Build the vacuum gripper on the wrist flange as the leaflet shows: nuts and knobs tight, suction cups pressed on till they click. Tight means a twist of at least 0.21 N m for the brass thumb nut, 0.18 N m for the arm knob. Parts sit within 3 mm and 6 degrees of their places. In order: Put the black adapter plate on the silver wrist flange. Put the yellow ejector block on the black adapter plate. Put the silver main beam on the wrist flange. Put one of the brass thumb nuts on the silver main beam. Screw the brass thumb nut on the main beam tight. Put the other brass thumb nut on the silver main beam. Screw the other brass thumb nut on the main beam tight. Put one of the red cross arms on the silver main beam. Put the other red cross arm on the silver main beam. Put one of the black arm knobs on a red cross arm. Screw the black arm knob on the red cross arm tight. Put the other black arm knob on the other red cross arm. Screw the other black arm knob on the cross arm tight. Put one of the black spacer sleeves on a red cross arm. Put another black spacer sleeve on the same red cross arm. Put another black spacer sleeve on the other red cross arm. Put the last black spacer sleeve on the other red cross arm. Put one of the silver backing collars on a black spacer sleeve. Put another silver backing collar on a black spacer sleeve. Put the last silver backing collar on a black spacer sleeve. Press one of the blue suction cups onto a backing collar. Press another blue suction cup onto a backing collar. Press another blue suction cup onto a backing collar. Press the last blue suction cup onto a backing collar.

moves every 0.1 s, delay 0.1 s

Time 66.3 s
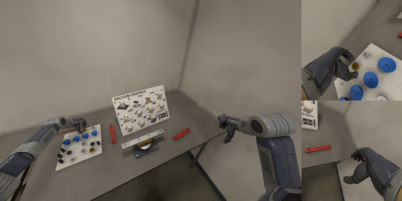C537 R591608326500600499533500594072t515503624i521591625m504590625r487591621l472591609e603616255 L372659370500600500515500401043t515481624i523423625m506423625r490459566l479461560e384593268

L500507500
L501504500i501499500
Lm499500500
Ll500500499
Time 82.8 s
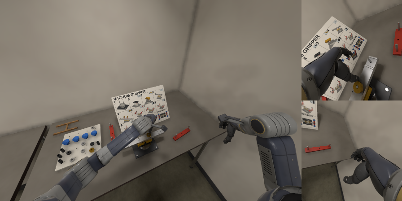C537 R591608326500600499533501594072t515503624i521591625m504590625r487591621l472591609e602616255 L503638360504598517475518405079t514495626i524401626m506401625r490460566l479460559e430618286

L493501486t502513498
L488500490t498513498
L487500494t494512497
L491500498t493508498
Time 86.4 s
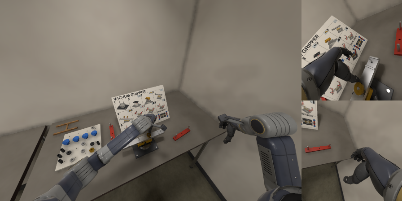C537 R591608326500600499533501594072t515503624i521591625m504590625r487591621l472591609e602616255 L503638361504598517475517405083t513499626i524401626m506401625r490460566l479460559e431618287

L497500484t502507499e495503494
L491500487t498505499
L487500491t496504499
L484499496t495502499
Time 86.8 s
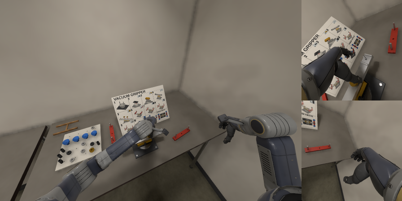C537 R591608326500600499533500594072t515503624i521591625m504590625r487591621l472591609e602616255 L502639355504598517476517404088t520504625i524401626m506401625r490460566l479460559e429620284

L484499502t494501499
L485499507t493500500
L489499512t492497501
L494499515t493494501
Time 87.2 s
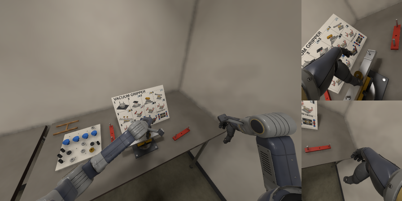C537 R591608326500600499533500594072t515503624i521591625m504590625r487591621l472591609e602616255 L497639355504599517476517404095t518511623i524401626m506401625r490460566l479460559e426621281

L502499514t497493501
L507499512t501493501
L510497509
L510493506t504499501
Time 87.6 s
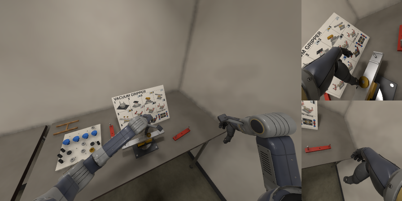C537 R591608326500600499533501594072t515503624i521591625m504590625r487591621l472591609e602616255 L497638361503599517476517404088t510504624i524401626m506401625r490460566l479460559e428619285

L508491503t504502500
L506490501
L502493500t502502500
hold
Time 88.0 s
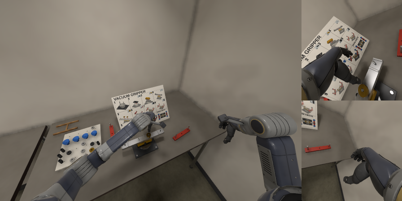C537 R591608326500600499533500594072t515503624i521591625m504590625r487591621l472591609e602616255 L501635364503599517476517404088t514504625i524401626m506401625r490460566l479460559e430616289

hold
hold
L497500490498500500500t500497500i499503500m500504500
L495500481496500501500t500489500i499510500m500512500e495502497
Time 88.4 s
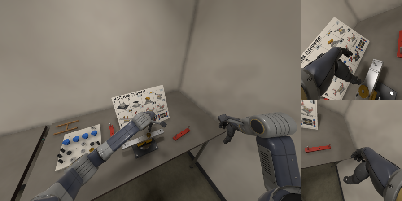C537 R591608326500600499533501594072t515503624i521591625m504590625r487591621l472591609e602616255 L501635363503599516476517404089t515506625i524401626m506401625r490460566l479460559e430616289

L495501478495500501500i500510500m500512500
L495501478495500501500t500491499i500509499m500512500
L495502478495500502500t500491499i500509499m500512500
L495503479494500502500t500489500i500511500m500511500
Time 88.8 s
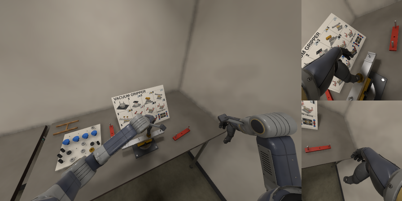C537 R591608326500600499533501594072t515503624i521591625m504590625r487591621l472591609e602616255 L499635354502600509476510403063t515493624i523414625m506416625r490460566l479460559e429617287

L495506480494500501500t500490500i500505500m500505500
L495508483495500501500t500496500i500505500m500502500
L496510489496500501500t500497500i500503500m500501500
L497509495t500494499i500505500m500505499
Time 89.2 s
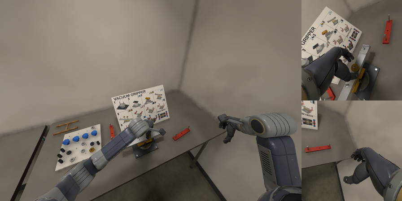C537 R591608326500600499533501594072t515503624i521591625m504590625r487591621l472591609e602616255 L497638346500600502476502403045t515483624i523423625m506424625r490460566l479460559e428620284

L498506498t500499500i500501500m500501500
Lm500499500
hold
hold
Lt500496500i500504500m500504500
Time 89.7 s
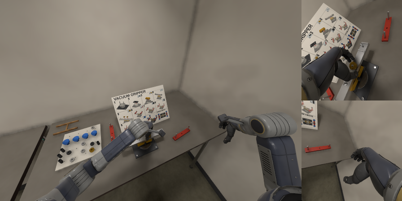C537 R591608326500600499533501594072t515503624i521591625m504590625r487591621l472591609e602616255 L497641346499600500476500403042t515482624i524425625m506425625r490460566l479460559e428621283

Lt500488500i500512500m500512500
Li500512500m500512500
Lt500498500i500502500m500501500
Lt501489497i499504499m500505498r500500499l500500499
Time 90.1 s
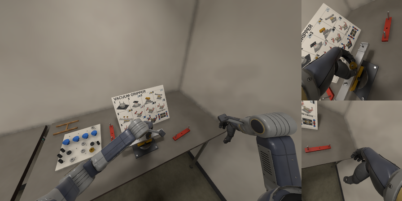C537 R591608326500600499533501594072t515503624i521591625m504590625r487591621l472591609e602616255 L497641346499600500476500403025t515474624i524434626m506433625r490460566l479460559e428621283

Lt503473490i498512496m499513494r500500497l500500497
Lt504460481i498520492m499520491
L499499499t504462482r500500497l501500498
Lt504461481i497520492m499521490r500500497l501499498
Li496519493l500500498
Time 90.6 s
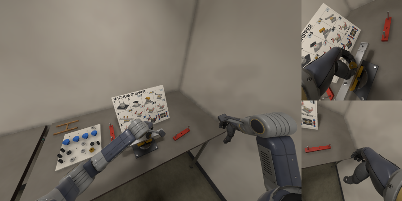C537 R591608326500600499533501594072t515503624i521591625m504590625r487591621l472591609e602616255 L497641345499600500476500403019t516470624i525437624m506435625r490460562l479460556e428621283

L499499499500503500500r500500497l500500498
L499499500500517500500e488495500
L498499500500531500500t504463482i498518493m502519491r500499497l500499498
L498499500500538500500t502464483m502517492l500499498
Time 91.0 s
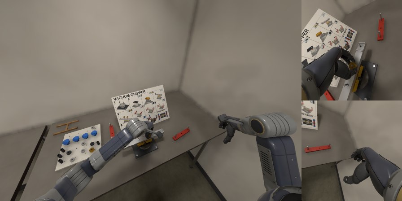C537 R591608326500600499533500594072t515503624i521591625m504590625r487591621l472591609e602616255 L497641345499600500459500409018t518470624i523437625m503437624r490460559l479460554e426620283

L499499500500539499500t500466485i498517494m502516493
L500499499500539499500t499467485i497516494m501515493r500499499l500499499
L500499499500540499500t498468486l500499499
L500499499500540499500t498469487i497515495m500514494r499499499
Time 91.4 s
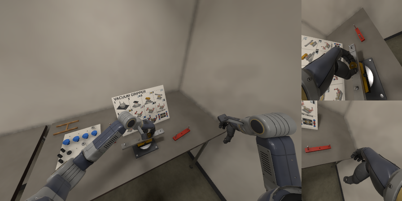C537 R591608326500600499533500594072t515503624i521591625m504590625r487591621l472591609e602616255 L497641345499600500416499446019t519470624i524437625m505436625r490459557l478459552e419616285

L500499500500539500500t497470487i498515495r499499499
L500499500500539500500r500499499
L500499499500540499500t494470488m501512495r500498499
L500499499500540499500
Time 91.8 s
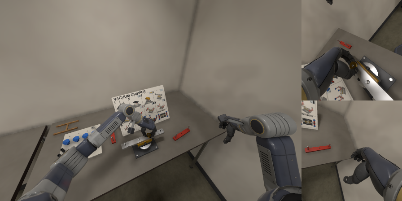C537 R591608326500600499533500594072t515503624i521591625m504590625r487591621l472591609e602616255 L496641346499600500400499502018t522470624i523436625m505438624r490458556l478458551e420608293

L500499498500538500500e520476524
L500499498500524500500t489471488
hold
Lt485473488m501509496
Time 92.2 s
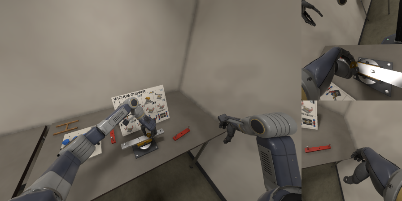C537 R591608326500600499533501594072t515503624i521591625m504590625r487591621l472591609e602616255 L496641346500600500410500543017t525470624i523435625m505439624r490457556l478458551e427600301

Lt484473488i498515494m501508496
Lt483474489i499515495
L499499498500502500500i499515495
Lt492486496i499508498m500505498
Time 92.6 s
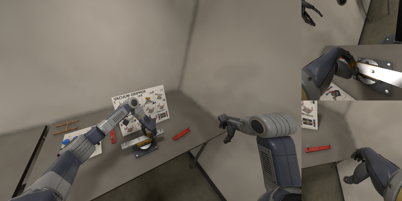C537 R591608326500600499533500594072t515503624i521591625m504590625r487591621l472591609e602616255 L496641346500600500409500543018t524470624i524435625m505438624r490457556l478458551e427600301

Lt501500500i499500500m500501500
Lt501501500i499498500m500499500
Lt500502500i500497500m500498500
Lt499503500i500496500m500496500
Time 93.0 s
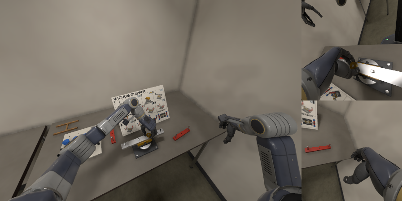C537 R591608326500600499533501594072t515503624i521591625m504590625r487591621l472591609e602616255 L496640345500600500410500544022t526472624i523434625m505437625r490457556l478458551e427599301

Lt496508500i500493500m500491500r500501502l500501501
Lt493511500i500493500m501489500r500504504l500500503
Lt493507500m501493500r500501505l500501503
Lt495503500i501498500r500501503l501502506
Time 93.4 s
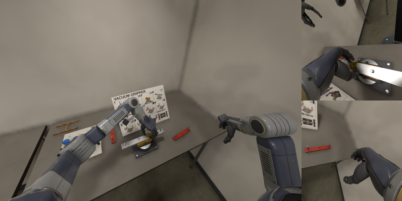C537 R591608326500600499533500594072t515503624i521591625m504590625r487591621l472591609e602616255 L496640346500600500410500544040t520481624i523426625m506426625r490459559l478459553e427599302

Lt497500500r500499504
Ll500500503
Lt499499500m500499501r500500503l500500502
L499500499500488500500t499500500r500500502
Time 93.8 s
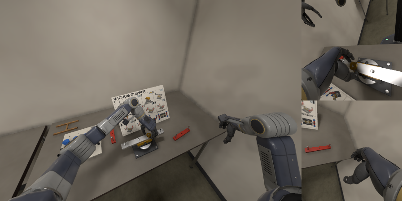C537 R591608326500600499533501594072t515503624i521591625m504590625r487591621l472591609e602616255 L496640346500600500410500544042t516482624i524425625m506425625r490459563l478460558e427599302

L499500499500467500500t499500500
L499499498500453500500r500501501
L498499498501448500500r500501501e479524471
L499500498501448500500
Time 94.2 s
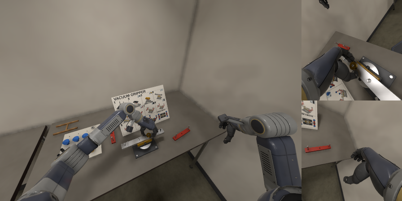C537 R591608326500600499533501594072t515503624i521591625m504590625r487591621l472591609e602616255 L496641346499600500400499493042t515482624i524425625m506424626r490459565l478461559e421606294

L500500499500448499500
L501499499500460499500
L501499499500481500500
L499500499500495500500
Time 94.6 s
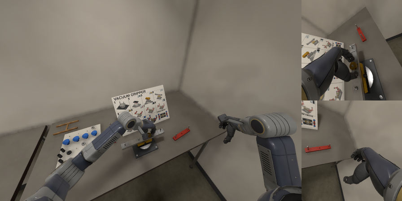C537 R591608326500600499533501594072t515503624i521591625m504590625r487591621l472591609e602616255 L497640346500600501425500434042t515482624i524425625m506424626r490460566l478461559e418615285

hold
hold
L499499499
Lt500496500i500504500m500505500
Lt500488500i500512500m500513500
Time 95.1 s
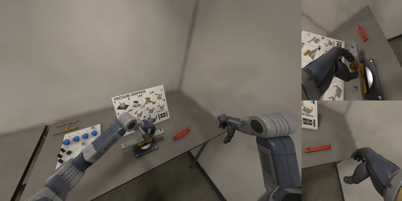C537 R591608326500600499533501594072t515503624i521591625m504590625r487591621l472591609e602616255 L497641346500600501426500433042t515482624i524425625m506424626r490460566l478461559e418616284

Li500512500m500513500
Lt500491500i500506500m500506499
Lt500495499i499503499m500503498
Lt502479493i498510497m500511495r500500498l501500498
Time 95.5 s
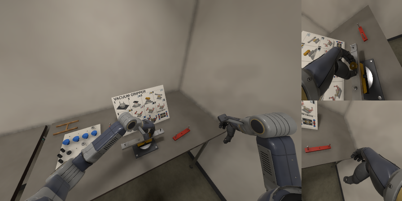C537 R591608326500600499533500594072t515503624i521591625m504590625r487591621l472591609e602616255 L497640346500600500426500433023t515473625i524435626m506435626r490460566l478461559e418616284

Lt504464484i497518493m499518491r500500497
Lt504461481i497520492m499520490r500500497l501500497
Lt504460481i497521492m499522490r500500497
Lr500500497l500500498
L500499500500502500500t503462482m499521490r500500497l500500498
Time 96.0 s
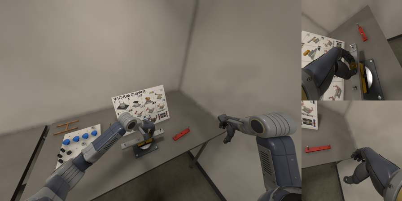C537 R591608326500600499533500594072t515503624i521591625m504590625r487591621l472591609e602616255 L497641346500600500425500433019t516471624i524437625m506436625r490460562l479461556e418616284

L499500500500516500500t502465484i497518493m500518491r500500497l500499498
L498500500500531500500t502469487i498515494m502515493r500499497l500499498
L498500500500538500500t500473489i498514495m503513494l500499498
L499500499500540500500t495476491i498514495m501511495l500499498
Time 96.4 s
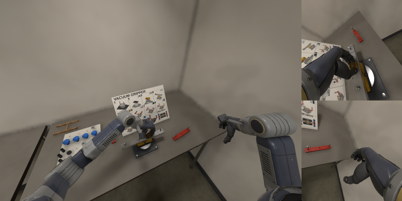C537 R591608326500600499533500594072t515503624i521591625m504590625r487591621l472591609e602616255 L496641346500600500412500452019t520471624i524436625m505438625r490460558l479460553e417613287

L500500497500540500500t490477491m500510496r500499499
L501500495500541500500t490477492i498517495m500508497l500499499
L500499494500541500500t491475491i498519494r499499499
L500499493499538500500t491472489i499522493m500507497r499499499e521477523
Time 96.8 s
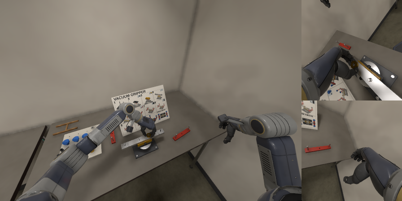C537 R591608326500600499533501594072t515503624i521591625m504590625r487591621l472591609e602616254 L496641346500600501400500509019t522471624i522433626m506442624r490459557l478458552e421605295

L500499493499525500500t490472489
Lt499475491i498520494m500504499r500499499
Lt500478492i497518495m500501500
Lt508490497i498514496m500498501
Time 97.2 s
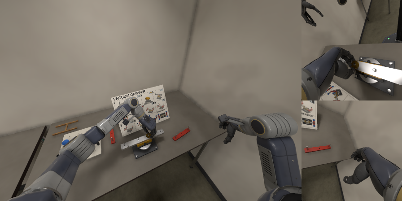C537 R591609325500600499533501594072t515503624i521591625m504590625r487591621l472591609e602616253 L497641346501600501410500543006t507462621i524435626m506447623r490458556l478458551e426599300

Lt507495499i499510497m500497501
Lt502498500i500504499m500499500
Lt499500500i500499500
Lt500501500i500498500m500498500
Lt500502500i500497500m501497500
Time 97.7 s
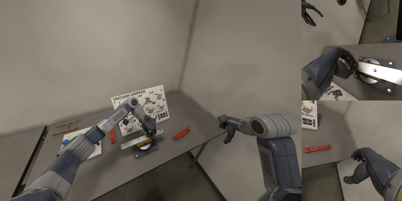C537 R591608325500600499533501594072t515503624i521591625m504590625r487591621l472591609e602616254 L496640346501600501410500543009t505464622i524433626m505446623r490457556l478458551e426599301

Lt501504500i500497500m501496500
Lt505515502i499490499m501481501r500502504l501502503
Lt507514502m502476501r500501504l500501503
Lt506511502i500495499m502474501r500502507l500502505
